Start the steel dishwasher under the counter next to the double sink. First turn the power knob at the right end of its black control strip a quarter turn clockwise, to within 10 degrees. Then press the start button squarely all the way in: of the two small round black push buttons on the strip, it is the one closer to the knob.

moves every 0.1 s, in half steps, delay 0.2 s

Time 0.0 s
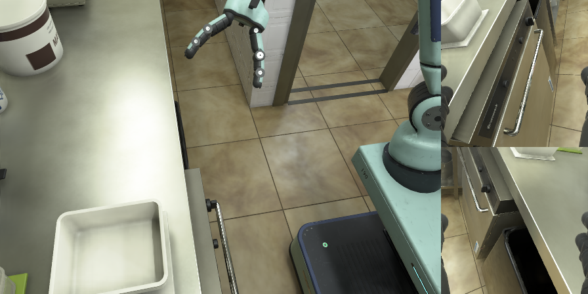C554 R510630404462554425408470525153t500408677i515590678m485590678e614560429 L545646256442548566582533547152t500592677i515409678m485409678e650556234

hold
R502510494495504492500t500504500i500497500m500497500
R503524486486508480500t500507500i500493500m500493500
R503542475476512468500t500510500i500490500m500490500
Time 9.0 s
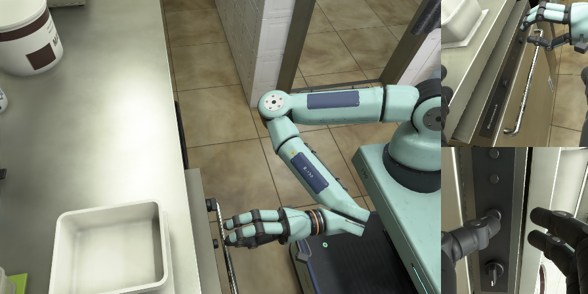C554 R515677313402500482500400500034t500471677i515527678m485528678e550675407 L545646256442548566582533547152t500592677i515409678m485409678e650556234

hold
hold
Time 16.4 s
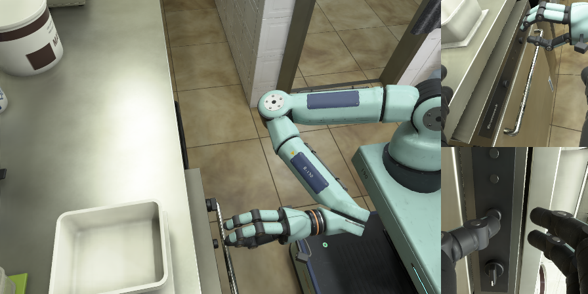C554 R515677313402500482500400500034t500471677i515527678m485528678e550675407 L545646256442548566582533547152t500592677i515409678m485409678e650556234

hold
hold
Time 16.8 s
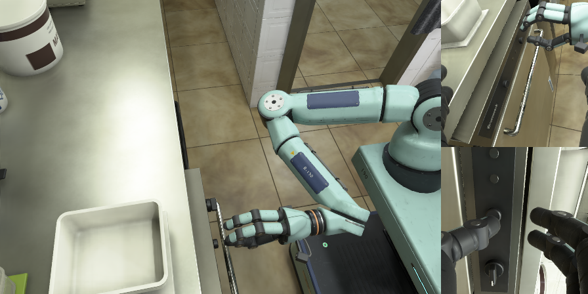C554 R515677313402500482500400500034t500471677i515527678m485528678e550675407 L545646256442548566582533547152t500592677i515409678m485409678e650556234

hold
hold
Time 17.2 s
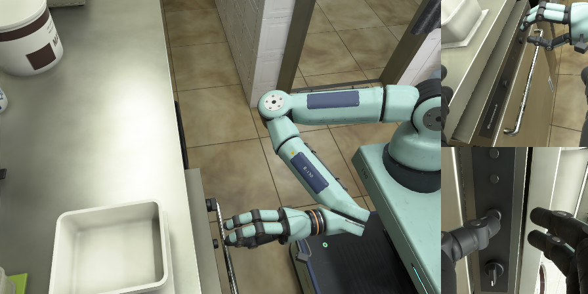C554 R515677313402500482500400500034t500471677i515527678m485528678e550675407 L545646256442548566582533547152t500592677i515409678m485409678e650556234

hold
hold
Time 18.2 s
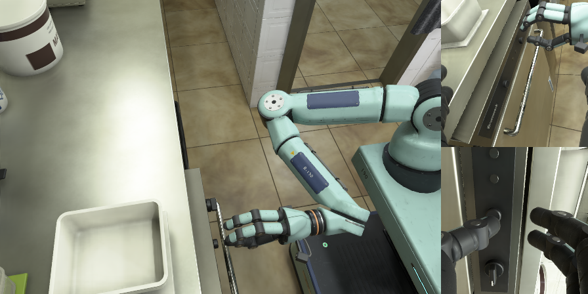C554 R515677313402500482500400500034t500471677i515527678m485528678e550675407 L545646256442548566582533547152t500592677i515409678m485409678e650556234

hold
hold
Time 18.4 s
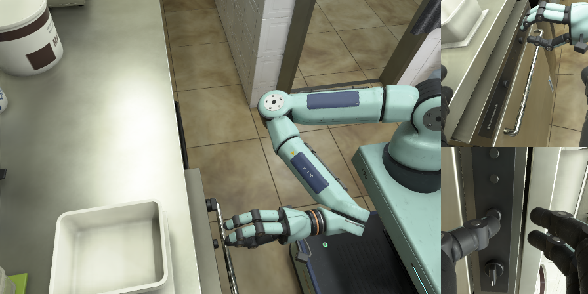C554 R515677313402500482500400500034t500471677i515527678m485528678e550675407 L545646256442548566582533547152t500592677i515409678m485409678e650556234

hold
hold
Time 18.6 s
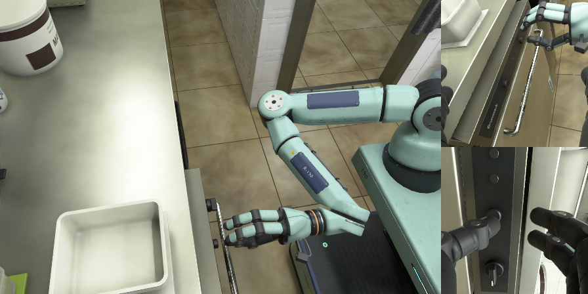C554 R515677313402500482500400500034t500471677i515527678m485528678e550675407 L545646256442548566582533547152t500592677i515409678m485409678e650556234

hold
hold
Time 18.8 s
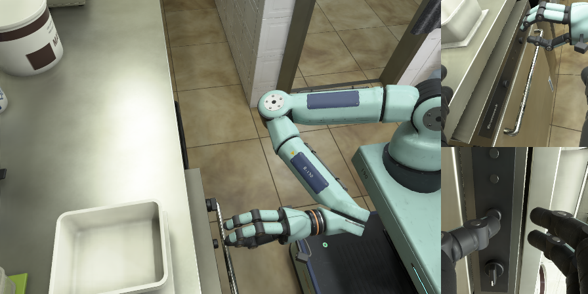C554 R515677313402500482500400500034t500471677i515527678m485528678e550675407 L545646256442548566582533547152t500592677i515409678m485409678e650556234

hold
hold
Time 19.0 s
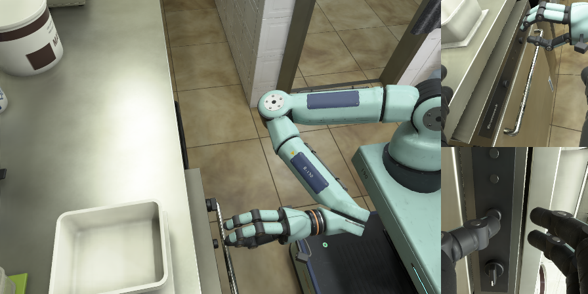C554 R515677313402500482500400500034t500471677i515527678m485528678e550675407 L545646256442548566582533547152t500592677i515409678m485409678e650556234

hold
hold
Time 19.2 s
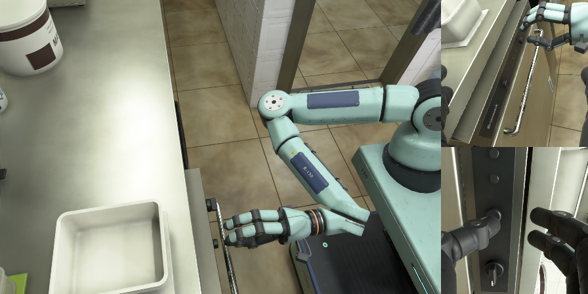C554 R515677313402500482500400500034t500471677i515527678m485528678e550675407 L545646256442548566582533547152t500592677i515409678m485409678e650556234

hold
hold
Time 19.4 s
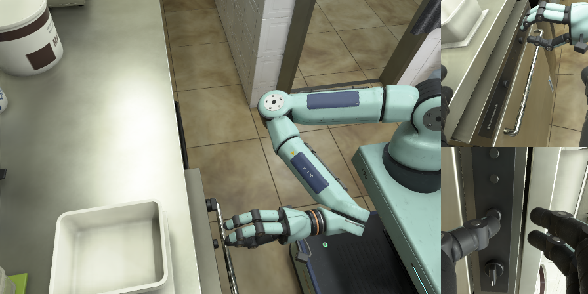C554 R515677313402500482500400500034t500471677i515527678m485528678e550675407 L545646256442548566582533547152t500592677i515409678m485409678e650556234

hold
hold
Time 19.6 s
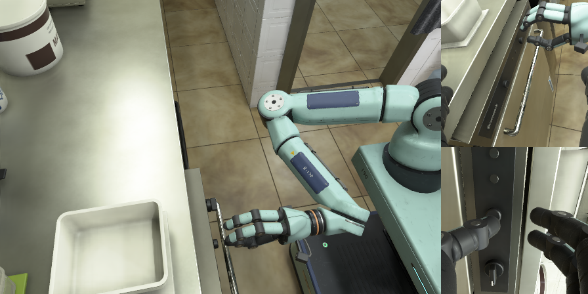C554 R515677313402500482500400500034t500471677i515527678m485528678e550675407 L545646256442548566582533547152t500592677i515409678m485409678e650556234

hold
hold
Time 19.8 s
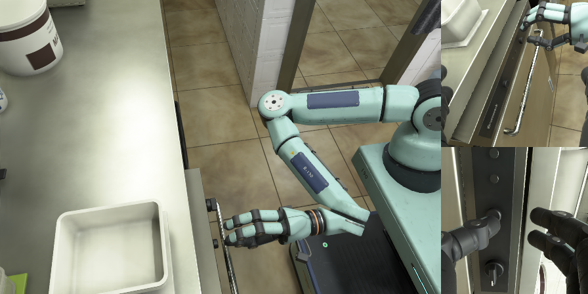C554 R515677313402500482500400500034t500471677i515527678m485528678e550675407 L545646256442548566582533547152t500592677i515409678m485409678e650556234

hold
hold
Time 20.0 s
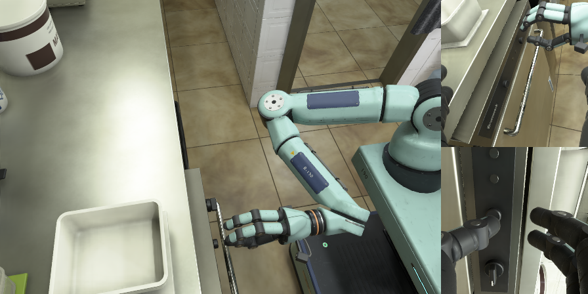C554 R515677313402500482500400500034t500471677i515527678m485528678e550675407 L545646256442548566582533547152t500592677i515409678m485409678e650556234

hold
hold
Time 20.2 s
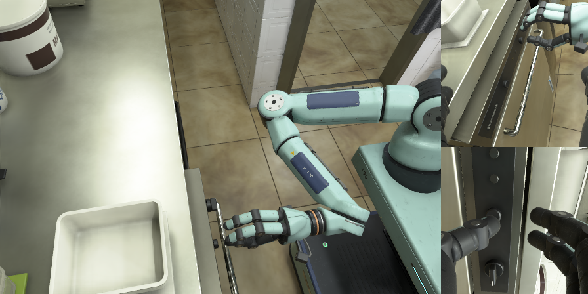C554 R515677313402500482500400500034t500471677i515527678m485528678e550675407 L545646256442548566582533547152t500592677i515409678m485409678e650556234

hold
hold
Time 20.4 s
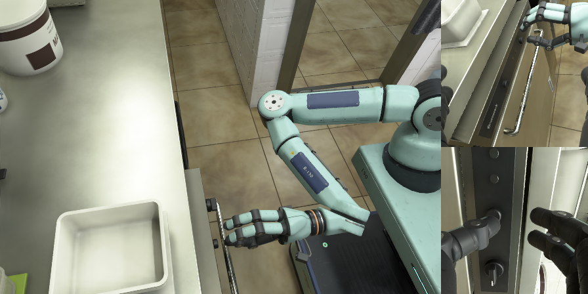C554 R515677313402500482500400500034t500471677i515527678m485528678e550675407 L545646256442548566582533547152t500592677i515409678m485409678e650556234

hold
hold
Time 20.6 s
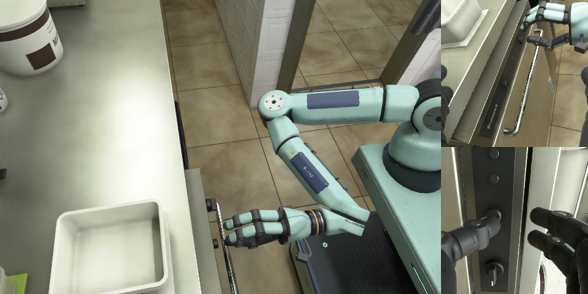C554 R515677313402500482500400500034t500471677i515527678m485528678e550675407 L545646256442548566582533547152t500592677i515409678m485409678e650556234

hold
hold
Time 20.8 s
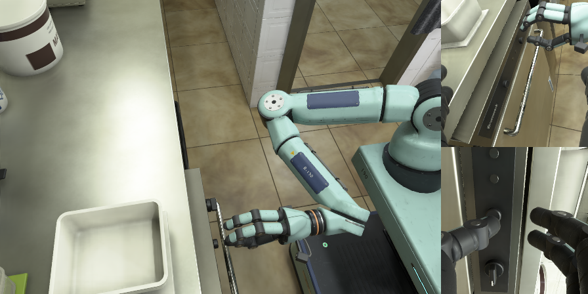C554 R515677313402500482500400500034t500471677i515527678m485528678e550675407 L545646256442548566582533547152t500592677i515409678m485409678e650556234

hold
hold
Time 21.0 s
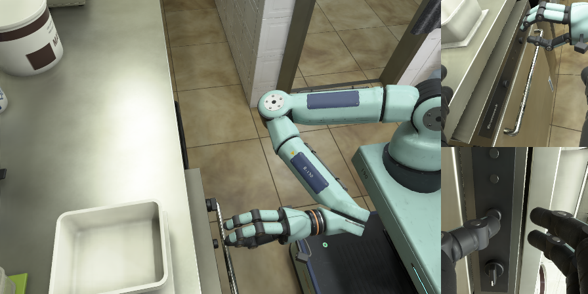C554 R515677313402500482500400500034t500471677i515527678m485528678e550675407 L545646256442548566582533547152t500592677i515409678m485409678e650556234

hold
hold
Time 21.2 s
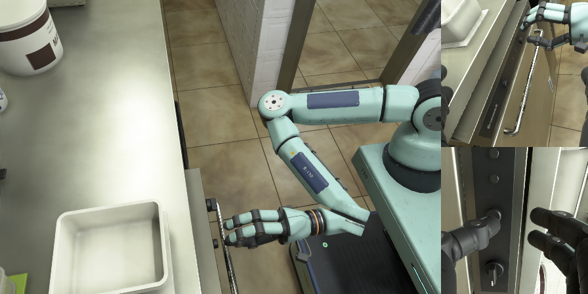C554 R515677313402500482500400500034t500471677i515527678m485528678e550675407 L545646256442548566582533547152t500592677i515409678m485409678e650556234

hold
hold
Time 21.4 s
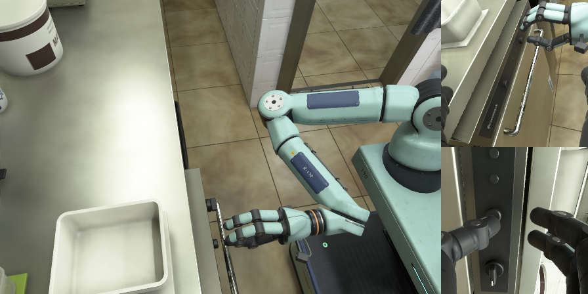C554 R515677313402500482500400500034t500471677i515527678m485528678e550675407 L545646256442548566582533547152t500592677i515409678m485409678e650556234

hold
hold
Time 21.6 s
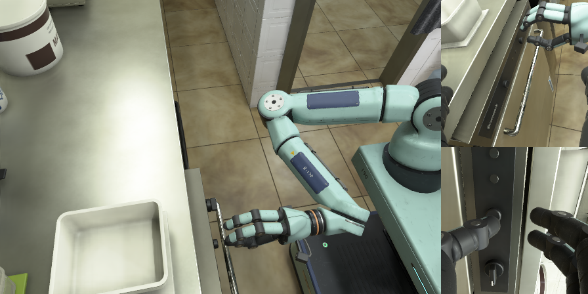C554 R515677313402500482500400500034t500471677i515527678m485528678e550675407 L545646256442548566582533547152t500592677i515409678m485409678e650556234

hold
hold
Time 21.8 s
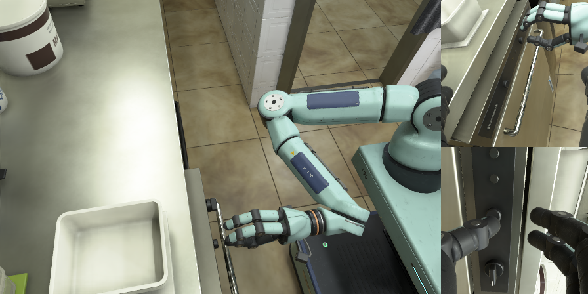C554 R515677313402500482500400500034t500471677i515527678m485528678e550675407 L545646256442548566582533547152t500592677i515409678m485409678e650556234

hold
hold
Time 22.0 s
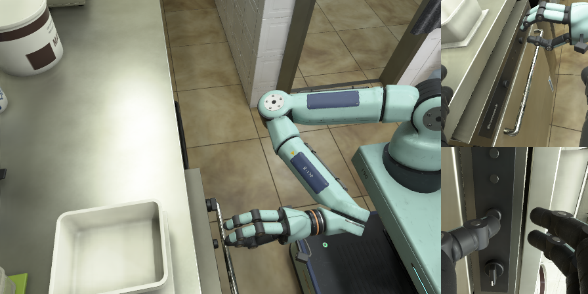C554 R515677313402500482500400500034t500471677i515527678m485528678e550675407 L545646256442548566582533547152t500592677i515409678m485409678e650556234

hold
hold
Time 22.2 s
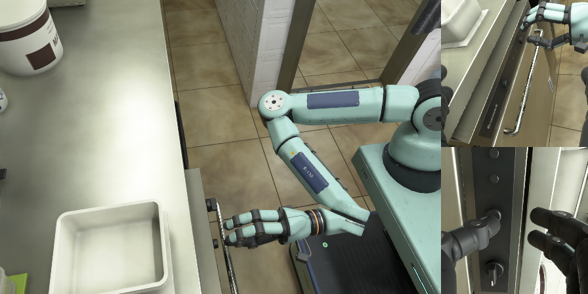C554 R515677313402500482500400500034t500471677i515527678m485528678e550675407 L545646256442548566582533547152t500592677i515409678m485409678e650556234

hold
hold
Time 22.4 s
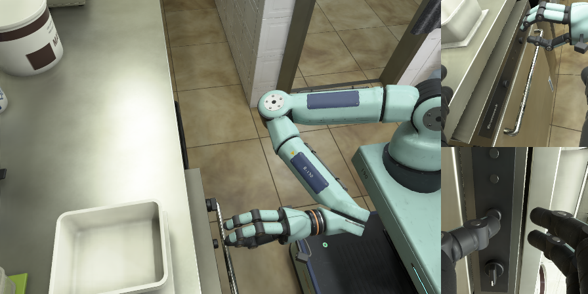C554 R515677313402500482500400500034t500471677i515527678m485528678e550675407 L545646256442548566582533547152t500592677i515409678m485409678e650556234

hold
hold
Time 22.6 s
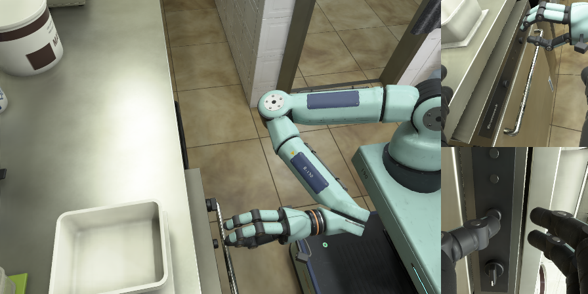C554 R515677313402500482500400500034t500471677i515527678m485528678e550675407 L545646256442548566582533547152t500592677i515409678m485409678e650556234

hold
hold
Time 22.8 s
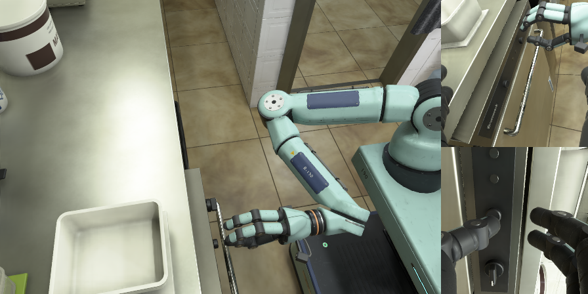C554 R515677313402500482500400500034t500471677i515527678m485528678e550675407 L545646256442548566582533547152t500592677i515409678m485409678e650556234

hold
hold
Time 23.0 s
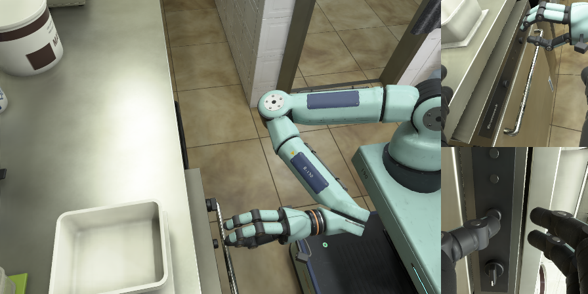C554 R515677313402500482500400500034t500471677i515527678m485528678e550675407 L545646256442548566582533547152t500592677i515409678m485409678e650556234

hold
hold
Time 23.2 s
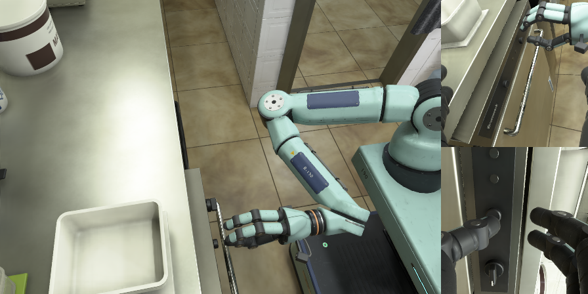C554 R515677313402500482500400500034t500471677i515527678m485528678e550675407 L545646256442548566582533547152t500592677i515409678m485409678e650556234

hold
hold
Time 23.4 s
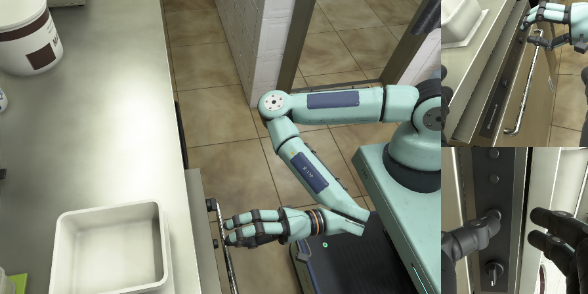C554 R515677313402500482500400500034t500471677i515527678m485528678e550675407 L545646256442548566582533547152t500592677i515409678m485409678e650556234

hold
hold
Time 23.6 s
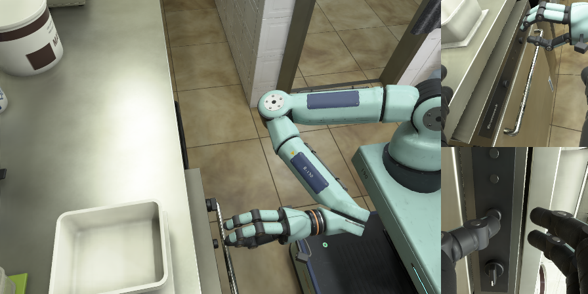C554 R515677313402500482500400500034t500471677i515527678m485528678e550675407 L545646256442548566582533547152t500592677i515409678m485409678e650556234

hold
hold
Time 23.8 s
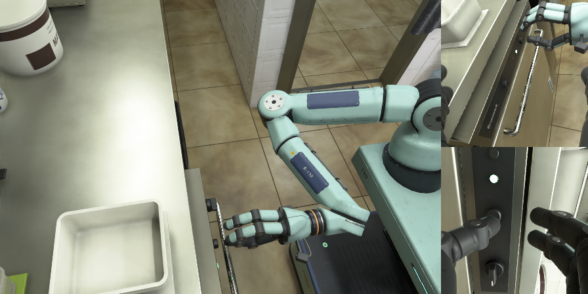C554 R515677313402500482500400500034t500471677i515527678m485528678e550675407 L545646256442548566582533547152t500592677i515409678m485409678e650556234

R492500499
R484500496
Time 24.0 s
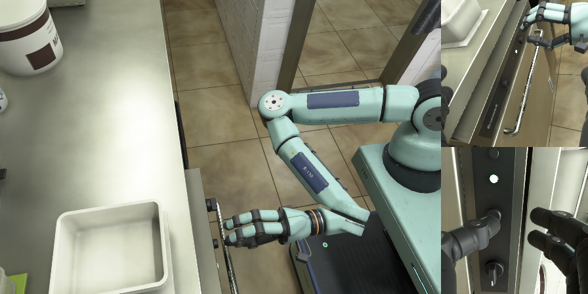C554 R515677313402500482500400500034t500471677i515527678m485528678e550675407 L545646256442548566582533547152t500592677i515409678m485409678e650556234

R480500497
R482498496
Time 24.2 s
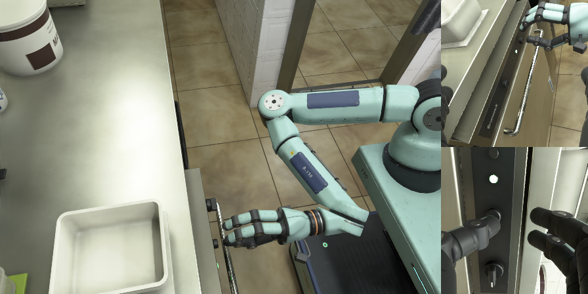C554 R514677313402500482500400500034t500471677i515527678m485528678e550675408 L545646256442548566582533547152t500592677i515409678m485409678e650556234

R484498496
R488500498
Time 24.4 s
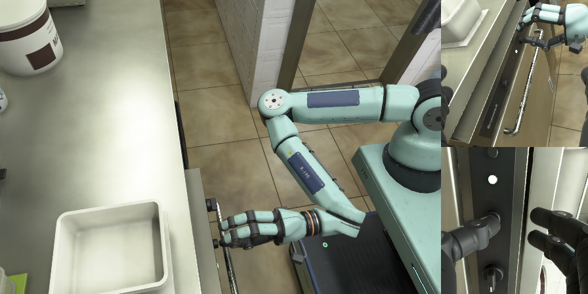C554 R513677313402500482500400500034t500471677i515527678m485528678e549674408 L545646256442548566582533547152t500592677i515409678m485409678e650556234

R490500498
R490500498
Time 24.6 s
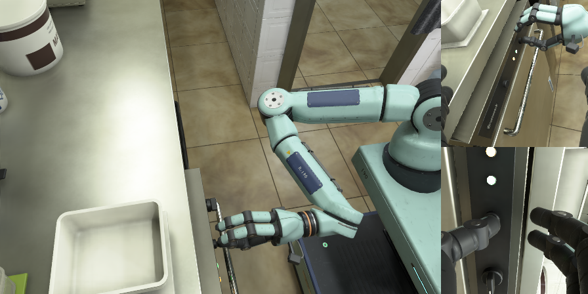C554 R511677312402500482500400500034t500471676i515527678m485528678e549673408 L545646256442548566582533547152t500592677i515409678m485409678e650556234

hold
hold
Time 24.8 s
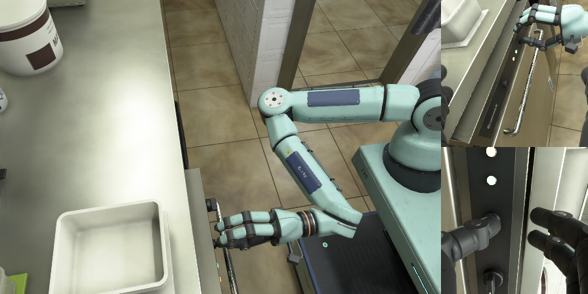C554 R510678312402500482499400500033t500472676i515527678m485528678e549673408 L545646256442548566582533547152t500592677i515409678m485409678e650556234

R518492504501500498500t500495501i500503500m500502500
R542484509503500492500t500491502i500506501m500506500
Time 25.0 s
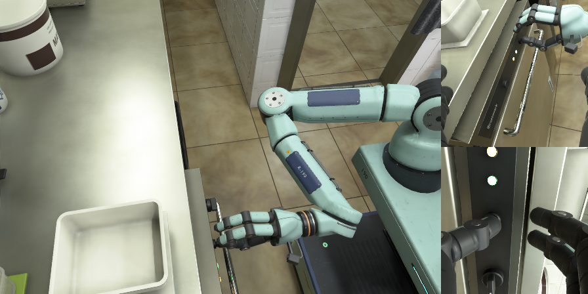C554 R510678312402501482499400500033t500472676i515527678m485528678e549673408 L545646256442548566582533547152t500592677i515409678m485409678e650556234

R552472510503502486500t500487501i500509501m500509500
R550462510503502480500t500489500i500511500m500511500e488468474
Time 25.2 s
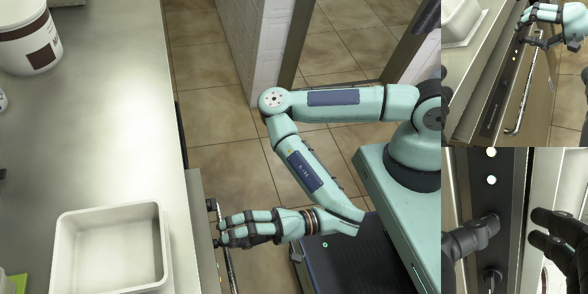C554 R513677313402503482497400500036t500470676i515529678m485528678e549673408 L545646256442548566582533547152t500592677i515409678m485409678e650556234

R546458508504500476500t500490499i500512500m500512500e486450474
R536458507505500474500t500491500i500512500m500512500e481402476
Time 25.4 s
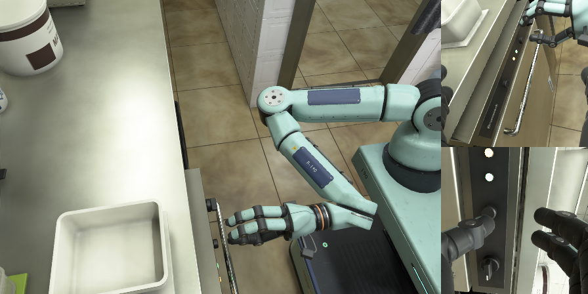C554 R518673314402509482492400499049t500462677i515534678m485534678e548670407 L545646256442548566582533547152t500592677i515409678m485409678e650556234

R526456503505500474500t500490500i500512500m500512500e483380481
R523456502506502472500t500489500i500512500m500512500e488392485
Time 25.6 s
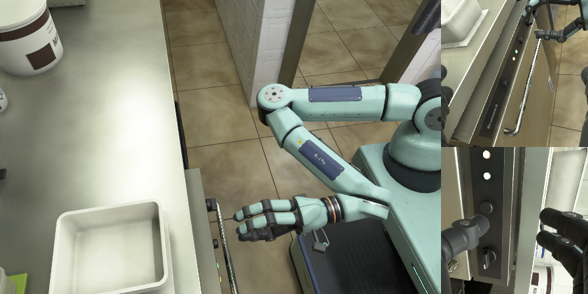C554 R523669315403518482482402497062t500457677i515541678m485541678e547666404 L545646256442548566582533547152t500592677i515409678m485409678e650556234

R518460502506502472500t500488500i500512500m500512500e497430490 Le503504499
R510466502505500474500t500489500i500511500m500511500e499464496 Le502504501
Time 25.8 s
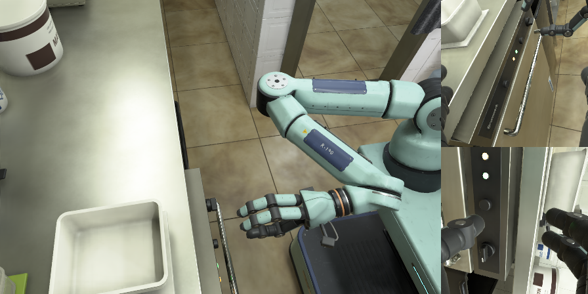C554 R526665315405527483473404495075t500451677i515548678m485548678e545654403 L545646256442548566582533547152t500592677i515409678m485409678e649556234

R504476501504500482500e499486497
Re500494500 Le498498499
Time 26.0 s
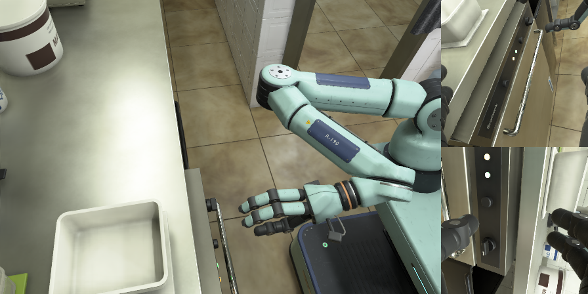C554 R527661315408537484464407494089t500443677i515555678m485555678e544646402 L545646256442548566582533547152t500592677i515409678m485409678e650556234

hold
R500500500500500500500
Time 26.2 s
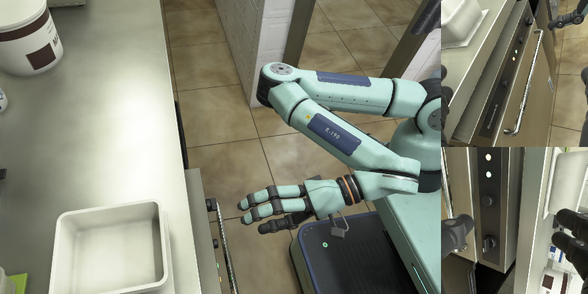C554 R528659315411542484459409492098t500439677i515559678m485559678e544644401 L545646256442548566582533547152t500592677i515409678m485409678e650556234

hold
hold
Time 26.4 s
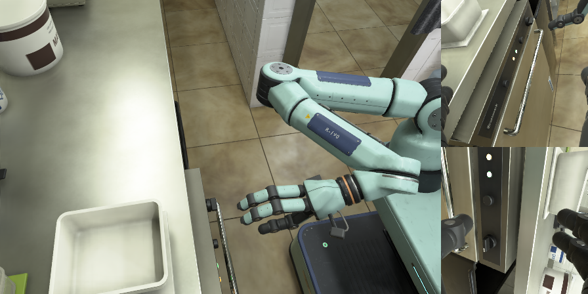C554 R528659315411542484459409492099t500438677i515560678m485560678e544644401 L545646256442548566582533547152t500592677i515409678m485409678e650556233

hold
hold
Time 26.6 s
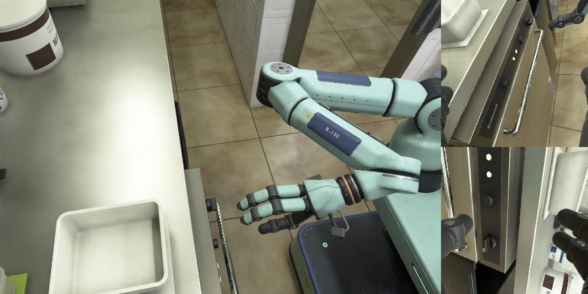C554 R528659315411542484458409492099t500438677i515560678m485560678e544644401 L545646256442548566582533547152t500592677i515409678m485409678e650556234

hold
hold
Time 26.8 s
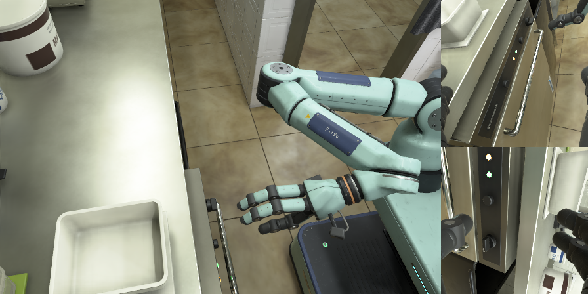C554 R528659315411542484458409492099t500438677i515560678m485560678e544644401 L545646256442548566582533547152t500592677i515409678m485409678e650556234

hold
hold
